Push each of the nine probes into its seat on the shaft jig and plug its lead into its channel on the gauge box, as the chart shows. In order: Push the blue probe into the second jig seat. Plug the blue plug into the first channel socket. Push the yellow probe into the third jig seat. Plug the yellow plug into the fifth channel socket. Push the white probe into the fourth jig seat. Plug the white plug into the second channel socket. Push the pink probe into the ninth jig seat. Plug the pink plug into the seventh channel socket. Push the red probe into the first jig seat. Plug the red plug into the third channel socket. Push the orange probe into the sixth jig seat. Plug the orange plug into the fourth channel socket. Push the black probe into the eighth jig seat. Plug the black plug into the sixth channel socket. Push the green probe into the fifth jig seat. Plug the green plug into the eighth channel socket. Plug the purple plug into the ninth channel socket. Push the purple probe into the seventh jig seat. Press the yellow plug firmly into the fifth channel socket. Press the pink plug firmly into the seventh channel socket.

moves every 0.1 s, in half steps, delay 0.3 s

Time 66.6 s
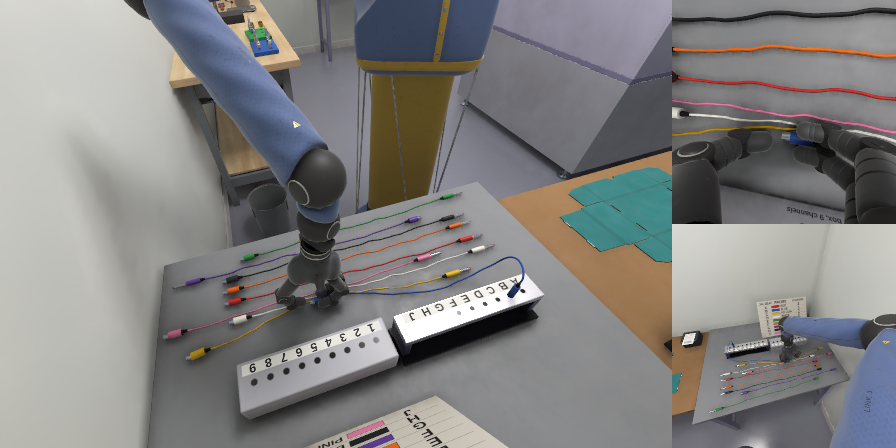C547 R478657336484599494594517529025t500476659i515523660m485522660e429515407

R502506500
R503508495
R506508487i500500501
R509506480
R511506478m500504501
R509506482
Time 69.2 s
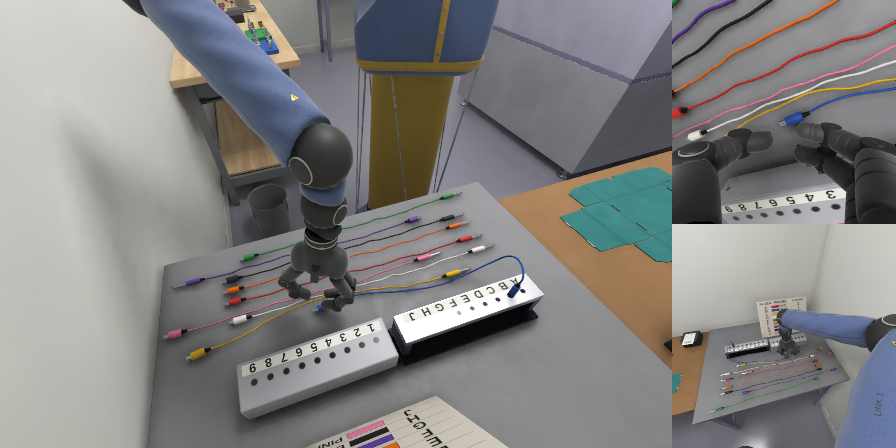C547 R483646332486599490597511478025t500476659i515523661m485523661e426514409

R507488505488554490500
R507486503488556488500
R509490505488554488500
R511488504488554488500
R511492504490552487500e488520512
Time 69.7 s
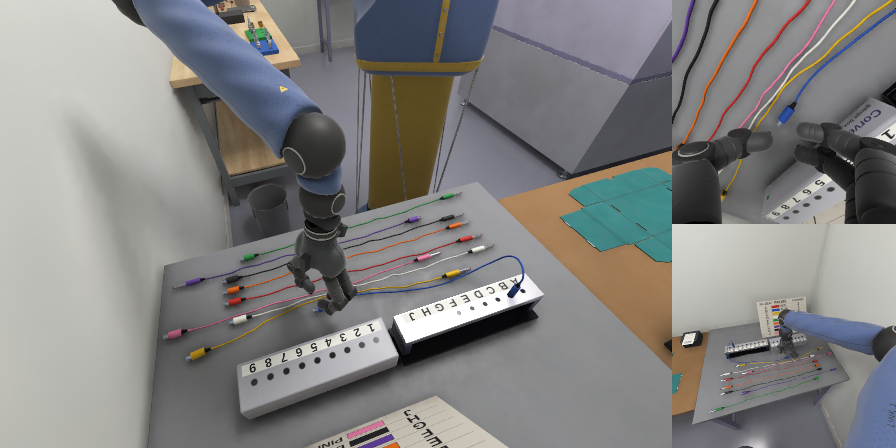C547 R484644332489598485575498434025t500476659i515523661m485523661e421518413

R509508505492542489500e495522507
R511526504495528493500
R509536505497514496500
R505534503
R502520502
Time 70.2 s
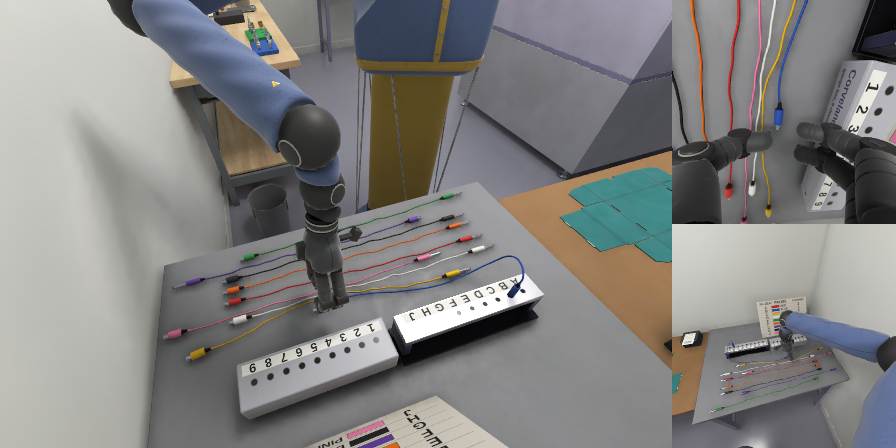C547 R486643333492598480536485408025t500476659i515523661m485523661e417523417

R502506502
hold
hold
hold
hold
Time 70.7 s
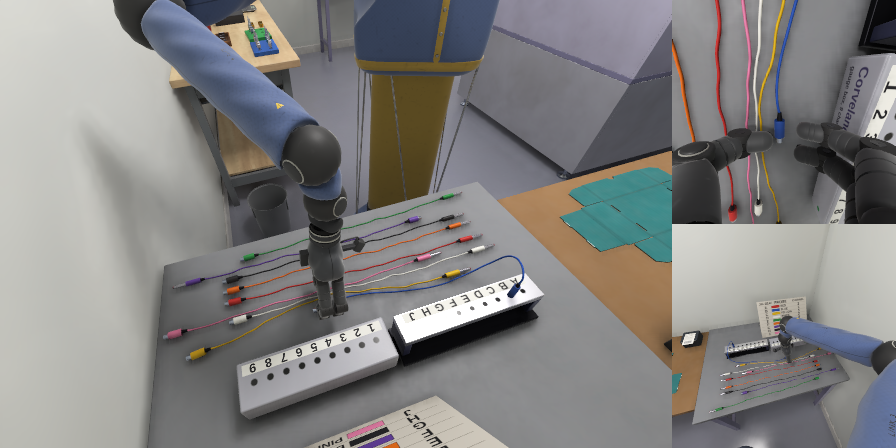C547 R486650333492598480530483406025t500476659i515523661m485523661e418528417

R502504502502498502500
R502512502504496501500
R502518502507494503500
R502518502507494503500
R502518502
R502520502
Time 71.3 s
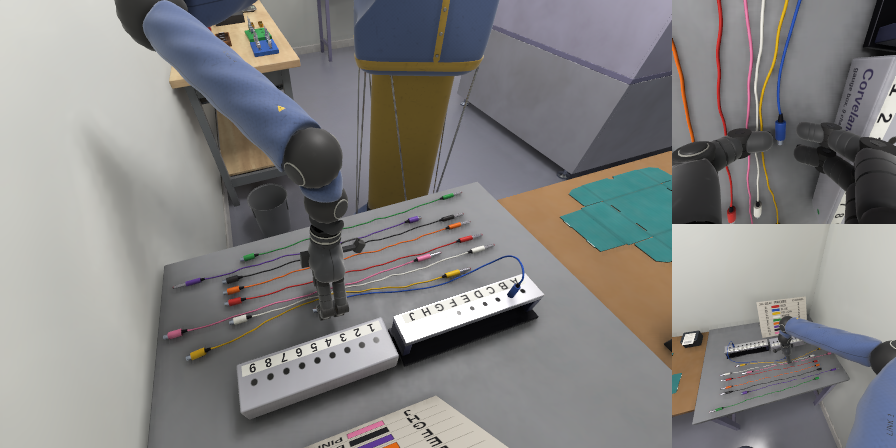C547 R487652333492598481532485406025t500476659i515523661m485523661e418529416

R502518502
R502514502e506508497
R502510502
R502510500
hold
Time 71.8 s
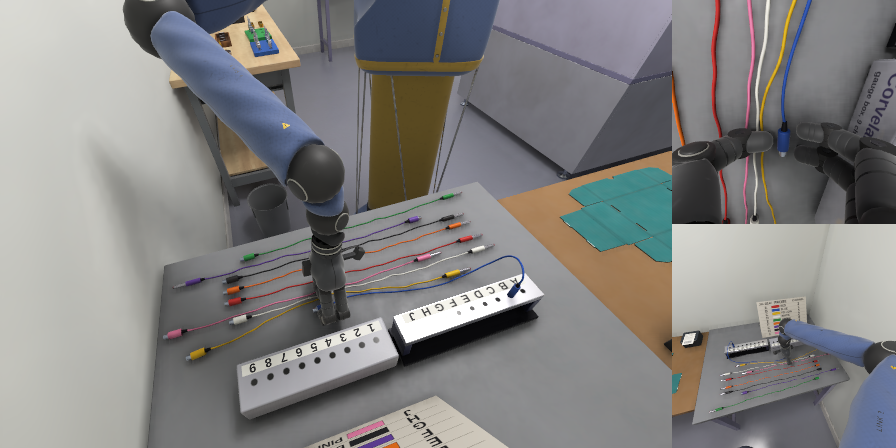C547 R486658334491598484534488407025t500476659i515523661m485523661e421532415

hold
Rt500499502
hold
R502506502t500498502i500495500m500495500
Rt500498501m500494499
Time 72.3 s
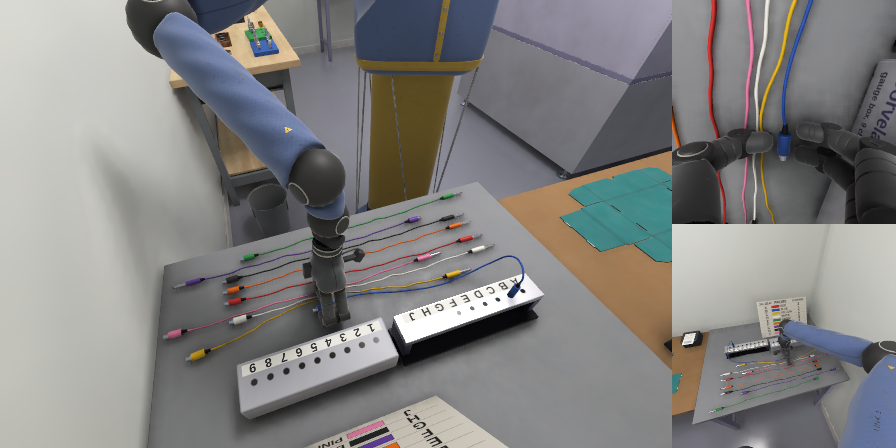C547 R486659334491598484534488407025t500476657i515523661m485523661e422532414

Ri500494499
Ri500494500m500495500
Ri500495500m500495500
Ri500495500m500495500
Ri500495500m500495500
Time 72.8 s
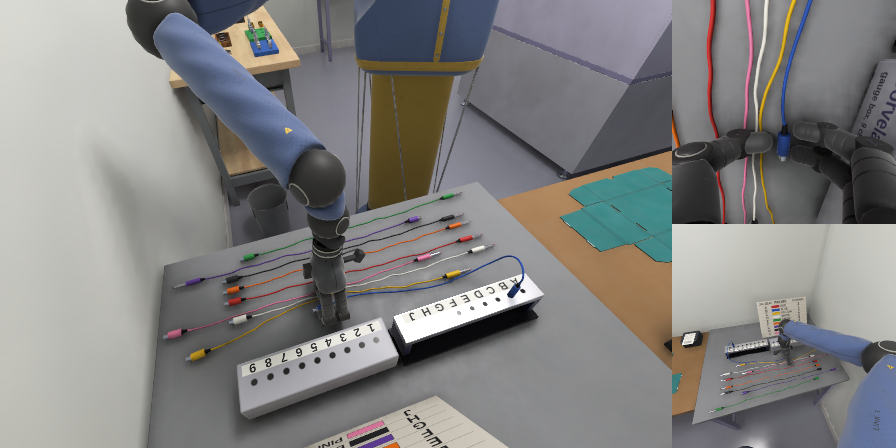C547 R486659333491598485534489407021t500475657i515519660m485518660e422532414

Ri500495500m500495500
Ri500495500m500495500
Ri500495500m500495500
Ri500495500m500495500
Ri500495500m500499500
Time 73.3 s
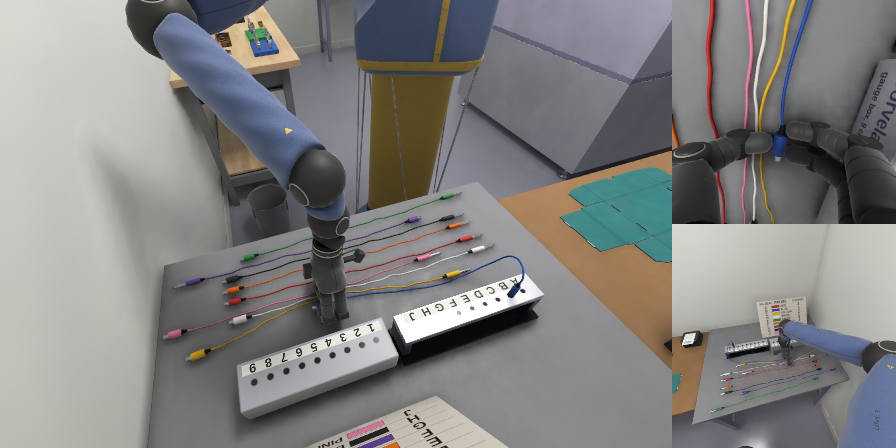C547 R486659333491598484534488407013t500475656i515511660m485511660e422532414

Rt500504501i500499499m500499499
Rt500507500i500498498m500497498
Rt500509499i500496497m500495497
hold
Rm500494497
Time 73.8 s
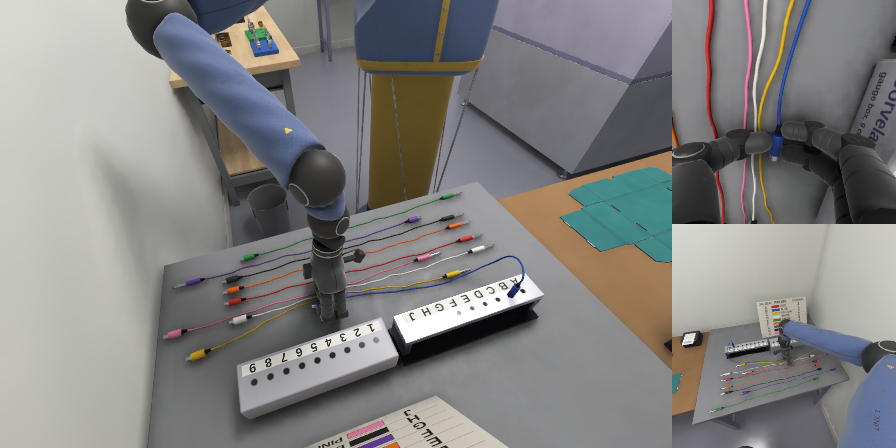C547 R487659333491598484534488407009t500475657i515506660m485507660e422532414

Rt500508498i500494497
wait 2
R502498500
R502490502
R500480502
R500466502
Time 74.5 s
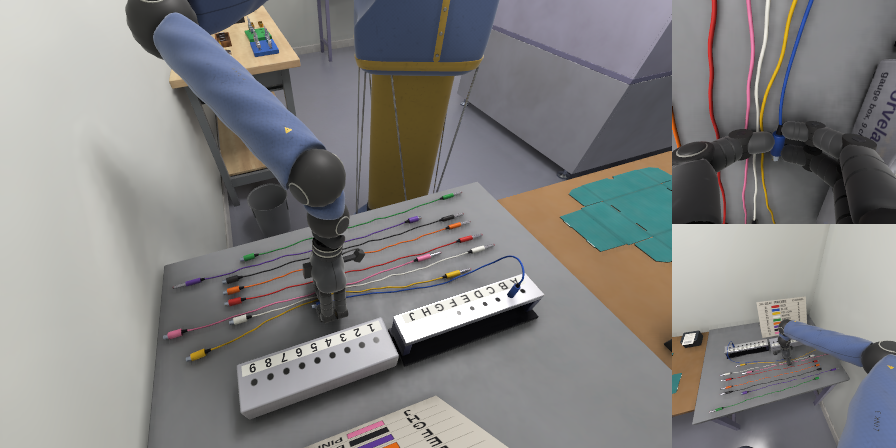C547 R486659334491598484534489407007t500477657i515507660m485507660e422532414

R506444497498500498500
R513428494497502492500e487470506
R520424485494508477500e462478528
R523430478492512459500e437502554
R526442474492516447500e429524567
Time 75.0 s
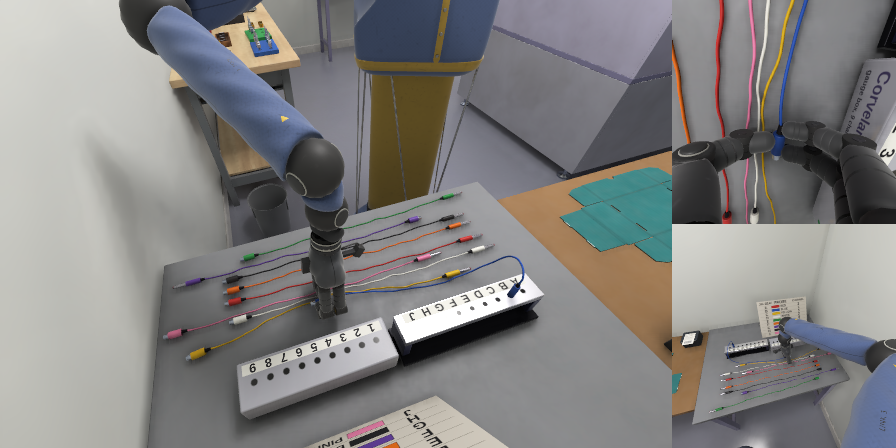C547 R486653333491598483534487407007t500478658i515507660m485508661e420529415

R528452470493516442500e435536568
R531460467493516440500e445544565
R533464467495514440500e456554559
R534466469497514442500
R534468469499512439500
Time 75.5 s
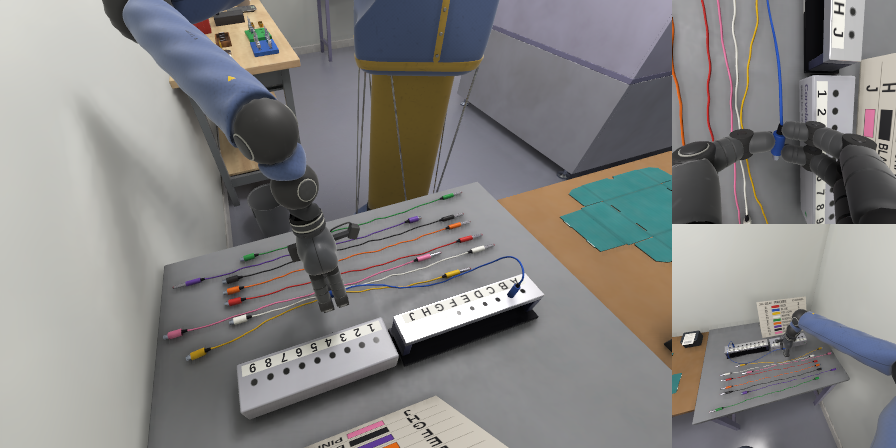C547 R493636327523595477517473405007t500478658i515507660m485508661e406529427

R533470467501510439500
R531472467503510439500
R533474467505508439500
R535478466507506440500e524580509
R539480462509504440500e538582496
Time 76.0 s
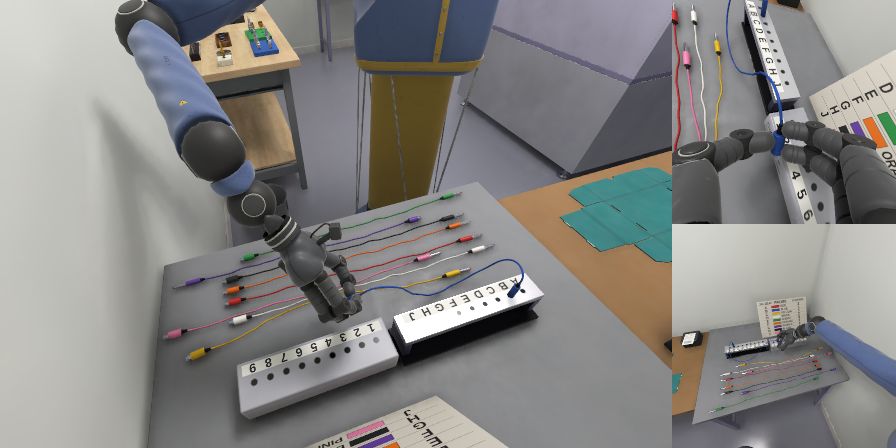C547 R503627318563572471490470405007t500478658i515507660m485508661e399543438

R541488462508502444500e551586488
R531522475504502461500e549576489
R516552487501502482500
R506558497
R504544501
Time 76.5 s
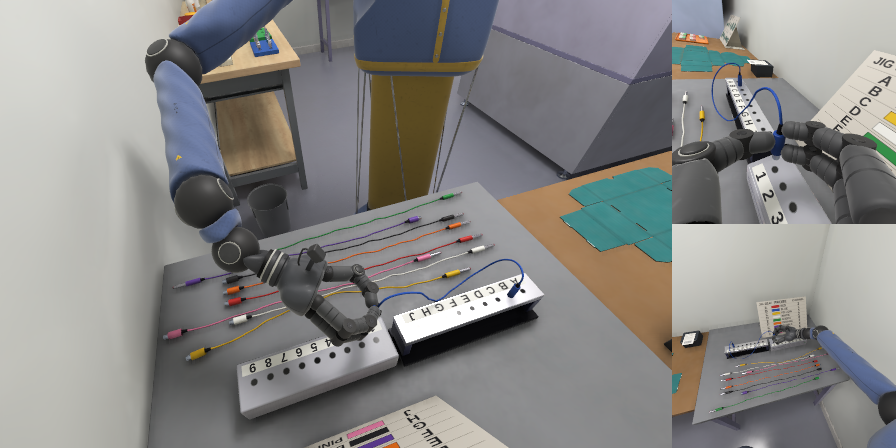C547 R512621308589535472475487404007t500478658i515507660m485508661e406561439

R502522502500502498500
hold
R502498502
hold
R502500502
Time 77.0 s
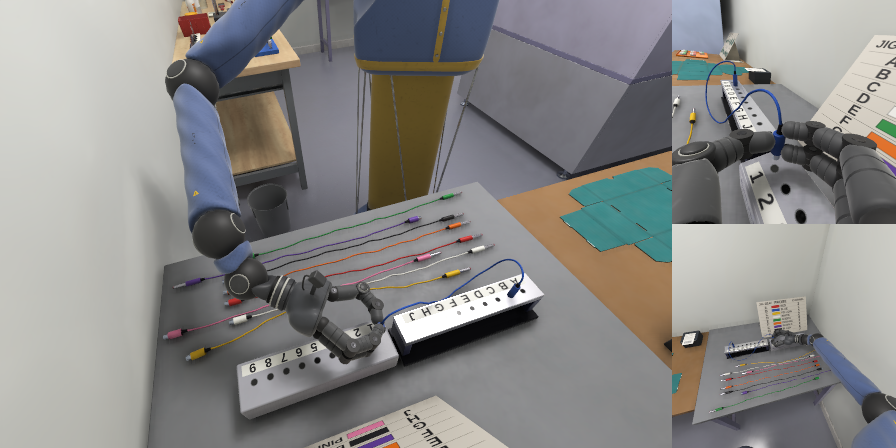C547 R514632307592528471473490404007t500478658i515507660m485508661e412570438

R502504502
R502510502
R502514500
R504516499502500500500
R502512500
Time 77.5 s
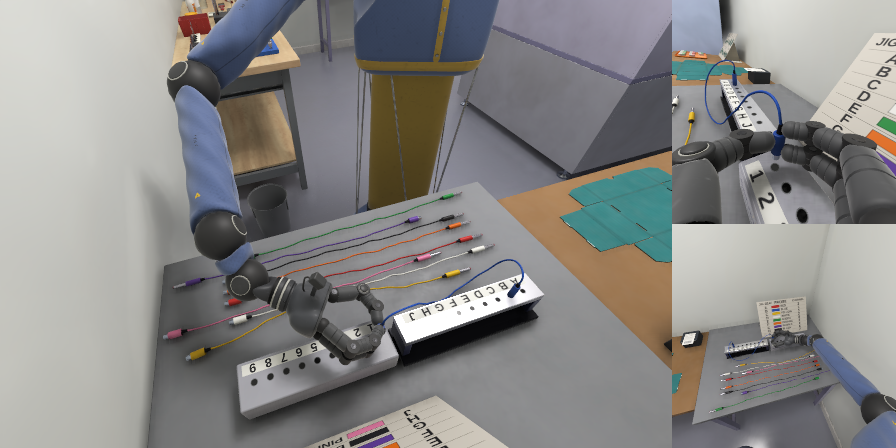C547 R514633306592527471473490404007t500478658i515507660m485508661e412571438

R502510502
R500506502500500502500
R502506502
R502504502
R502504502
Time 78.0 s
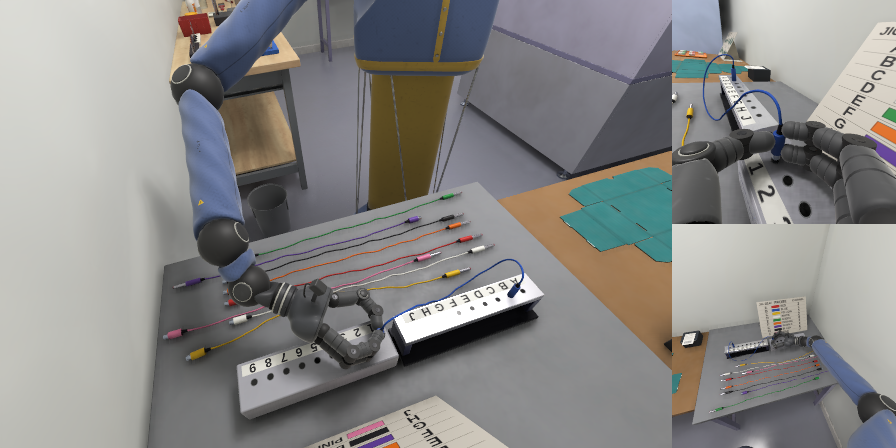C547 R514638306592527471473491404007t500478658i515507660m485508661e414572437

R502502502
hold
hold
R500500502t500508497i500493497m500492497
R497500505
